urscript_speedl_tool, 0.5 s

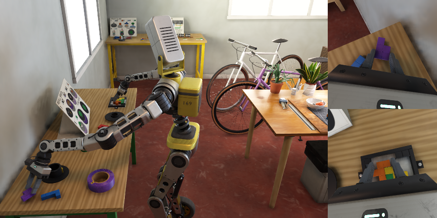R -384 908 1964, -59 81 -3, -4 0 100, 47. L -613 906 963, -35 80 -48, -81 0 59, 40. Base. Camera 951, 0 45 89, 100 0 0

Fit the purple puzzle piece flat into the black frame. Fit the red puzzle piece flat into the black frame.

speedl(in_tool([0.049, -0.025, -0.108, 0.00, 0.00, 0.00]), a=5) # right
rq_move(136) # right
speedl(in_tool([0.000, -0.083, -0.186, 0.00, 0.00, 0.00]), a=5) # left
rq_move(186) # left
set_base([0.000, 0.000, 0.000])
